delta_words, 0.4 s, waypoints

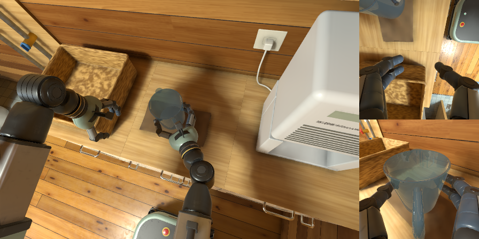R -116 577 249, -40 32 86, 91 0 42, 93, tips 0 -57 146, 12 55 147, -12 51 147. L -304 514 207, 3 100 9, -29 9 -95, 60, tips 0 39 145, 12 -38 146, -12 -38 146. Camera 705, -14 92 37, 99 15 0

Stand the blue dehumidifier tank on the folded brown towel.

R down 21 close 15t500526499i500481500m500477499 L right 0 open 1t500500500i500500500m500500500
